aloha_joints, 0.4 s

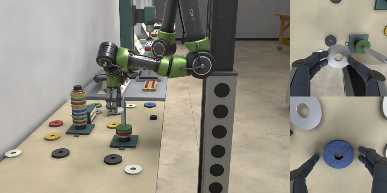R joints 32 3 64 42 -74 74, 422 -350 16, 0 0 -100, -50 -86 1, 96, tips 0 -57 146, 12 56 147, -12 56 146. L joints 6 -21 123 42 -107 89, 317 174 227, 0 -1 -100, -10 -99 1, 46, tips 0 30 145, 12 -33 147, -12 -33 147. Torso joints 836. Base. Camera 82 1358 631, 9 -95 -29, -100 -9 -1
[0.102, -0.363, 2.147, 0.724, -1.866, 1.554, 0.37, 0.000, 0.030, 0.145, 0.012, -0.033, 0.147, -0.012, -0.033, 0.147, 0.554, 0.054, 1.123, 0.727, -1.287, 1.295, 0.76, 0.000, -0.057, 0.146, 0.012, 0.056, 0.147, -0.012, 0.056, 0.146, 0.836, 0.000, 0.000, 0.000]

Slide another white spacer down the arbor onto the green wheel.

[-0.142, -0.354, 2.275, 0.724, -1.758, 1.894, 0.25, 0.000, 0.019, 0.143, 0.012, -0.023, 0.145, -0.012, -0.024, 0.145, 0.556, 0.057, 1.117, 0.732, -1.288, 1.290, 0.75, 0.000, -0.056, 0.146, 0.012, 0.053, 0.148, -0.012, 0.056, 0.146, 0.836, 0.000, 0.000, 0.000]
